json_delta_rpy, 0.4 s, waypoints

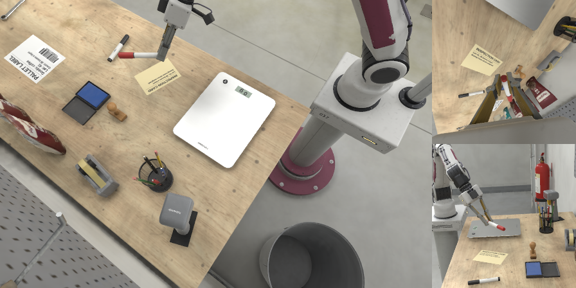R 375 -574 164, 50 -23 -84, 76 58 30, 15. Camera 720 -99 794, -28 -24 -93, -57 82 -4

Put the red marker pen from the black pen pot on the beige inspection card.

{"arm": {"position": {"x": -51.1, "y": -28.1, "z": -94.1}, "rotation": {"roll": -8.4, "pitch": 16.9, "yaw": 19.9}, "grip": 0.00}}
